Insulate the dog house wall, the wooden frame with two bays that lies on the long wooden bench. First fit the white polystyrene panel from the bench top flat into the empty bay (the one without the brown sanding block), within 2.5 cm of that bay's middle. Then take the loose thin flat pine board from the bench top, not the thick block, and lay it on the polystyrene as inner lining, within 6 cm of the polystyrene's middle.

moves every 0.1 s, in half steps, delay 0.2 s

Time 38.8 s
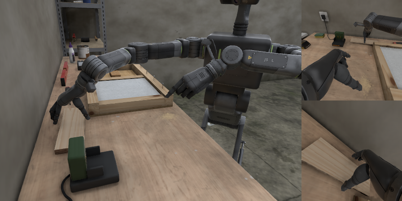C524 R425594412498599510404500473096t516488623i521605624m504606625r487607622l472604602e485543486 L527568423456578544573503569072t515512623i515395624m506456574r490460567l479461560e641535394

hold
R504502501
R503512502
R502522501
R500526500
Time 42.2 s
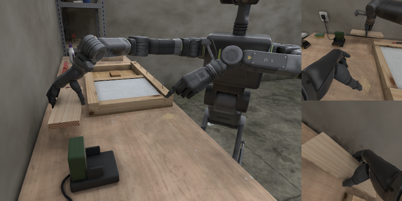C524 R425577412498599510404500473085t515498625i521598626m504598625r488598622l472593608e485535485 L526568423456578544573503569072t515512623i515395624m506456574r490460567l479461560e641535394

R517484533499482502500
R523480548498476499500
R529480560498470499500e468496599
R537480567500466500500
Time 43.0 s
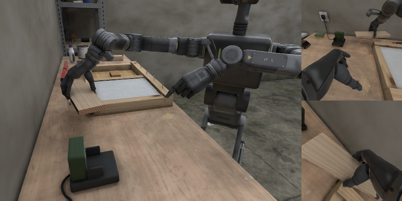C524 R433573428493599508416499445084t514498625i522597626m504597626r488598622l472593608e476535514 L527568424456578544573503569072t515512623i515395624m506456574r490460567l479461560e642535394

R536496568498462499500
R537496569498462499500t502545497r500491501
R537496569501464498500
R536496571501464498500
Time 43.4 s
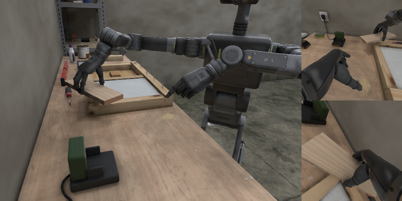C524 R439572442491599506435499424084t514498625i522597626m504597626r488598622l472593608e476537534 L526568424456578544573503569072t515512623i515395624m506456574r490460567l479461560e642535394

R534496567500464500500
R536496568498462499500
R536494568500462497500
R534494570501462498500
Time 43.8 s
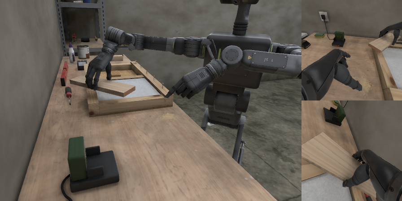C524 R446573457490599504457499410084t514498625i521597626m504597626r488597622l472593608e480539551 L527568424456578544573503569072t515512623i515395624m506456574r490460567l479461560e642535394

R534496570500462500500e531512562
R536496568500462500500e533516559
R536496568500464497500e532516550
R534496567500464497500
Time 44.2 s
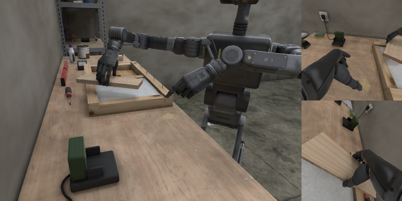C524 R453572471489599501483499402084t514498625i521597626m504597626r488597622l472593608e487540565 L527568424456578544573503569072t515512623i515395624m506456574r490460567l479461560e642535394

R533504569501464498500
R533510566501464498500
R530520559500468500500
R526530551500472500500
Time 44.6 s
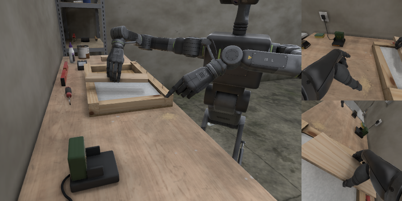C524 R460573485490599498509499400084t514498625i521597626m504597626r488597622l472593608e494543576 L527568424456578544573503569072t515512623i515395624m506456574r490460567l479461560e642535394

R521536539501478498500
R515534527501486498500
R509532515500492500500e509510507
R505528504
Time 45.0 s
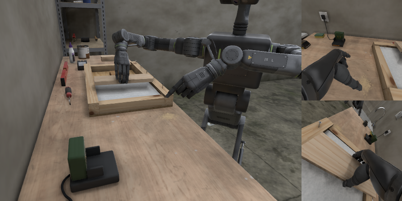C524 R466579495490599496530499404084t515498625i521597626m504597626r488597622l472593608e501545583 L527568424456578544573503569072t515512623i515395624m506456574r490460567l479461560e642535394

R503522500
R501516498
R503510500
R501504498
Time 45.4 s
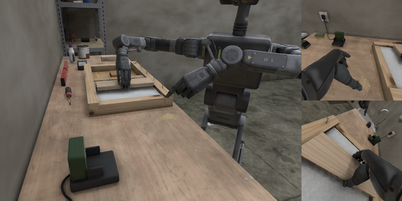C524 R466585497491599495533499406084t514498625i521597626m504597626r488597622l472593608e503546584 L527568424456578544573503569072t515512623i515395624m506456574r490460567l479461560e642535394

hold
hold
hold
R503496500
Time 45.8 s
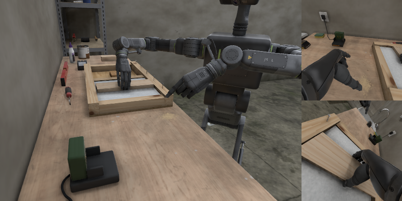C524 R466588497491599495533499406084t514498625i521597626m504597626r488597622l472593608e503546584 L527568424456578544573503569072t515512623i515395624m506456574r490460567l479461560e642535394

hold
Rt501544497
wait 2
R502498497t500522501i499486501m500493500r500496501l500501500
Rt500501500i500500501m500500501r500501500l500501500
Rt500499500i500501500m500501500
Rt500499500i500502500m500502500r500502500l500501499
Rt500499500i500501500m500502499r500502500l500502499
Rt500499500i500502500m500503500r500503500l500504498
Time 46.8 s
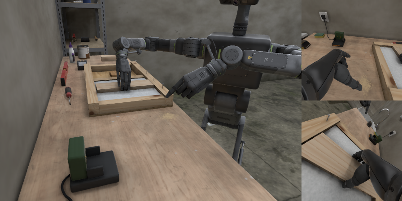C524 R466588497491599495533499406089t515494624i521599626m504598626r488598622l472593608e503546584 L527568424456578544573503569072t515512623i515395624m506456574r490460567l479461560e642535394

Ri500502500
Rr500502500
hold
Ri500499500
R502496501t500497499i500503499m500505500r500505500l499507497
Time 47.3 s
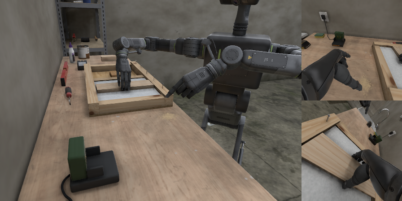C524 R466588497491599495533499406094t514493624i521602626m504601626r488601622l473593608e503546584 L527568424456578544573503569072t515512623i515395624m506456574r490460567l479461560e642535394

R502488501t500496499i500504499l499509496
R502476501t501496499i500506498
R503462500i500503499l499506497
R506446499l500504498
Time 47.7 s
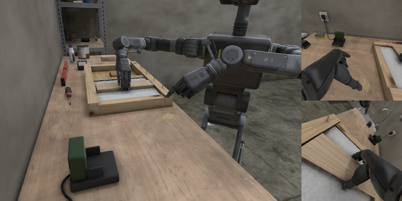C524 R466587497491599495533499406096t514490623i521604625m504606626r487607622l472600605e503546584 L527568424456578544573503569072t515512623i515395624m506456574r490460567l479461560e642535394

R512430501t500499500
R518418503
R524410506e489504489
R525410507
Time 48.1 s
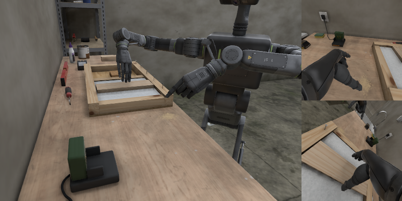C524 R468575498490599495533499406096t515488623i521606624m504606626r487607622l472604602e502545584 L527568424456578544573503569072t515512623i515395624m506456574r490460567l479461560e642535394

R524420506
R519436505
R513454503
R509474502
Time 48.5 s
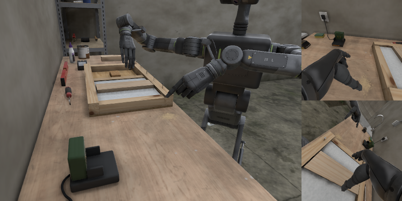C524 R472559499490599495533499406096t515488623i521606624m504606626r487607622l472604602e500545582 L527568424456578544573503569072t515512623i515395624m506456574r490460567l479461560e642535394

hold
hold
hold
hold
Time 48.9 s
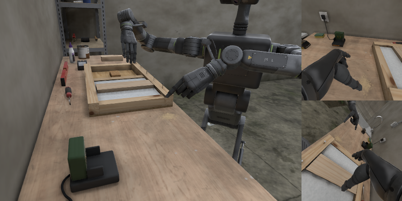C524 R474553500490599495533499406096t515488623i521606624m504606626r487607622l472604602e499545581 L527568424456578544573503569072t515512623i515395624m506456574r490460567l479461560e642535394

hold
hold
hold
hold
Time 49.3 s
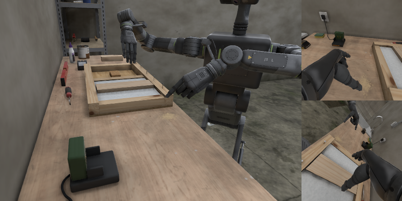C524 R474553500491599495533499406096t515488623i521606624m504606626r487607622l472604602e499545581 L527568424456578544573503569072t515512623i515395624m506456574r490460567l479461560e642535394

hold
hold
hold
hold
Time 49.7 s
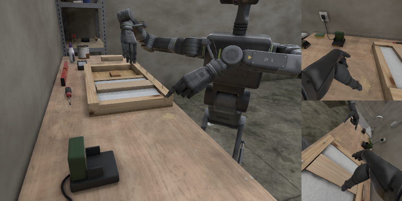C524 R474553500491599495533499406096t515488623i521606624m504606626r487607622l472604602e499545581 L527568424456578544573503569072t515512623i515395624m506456574r490460567l479461560e642535394

done
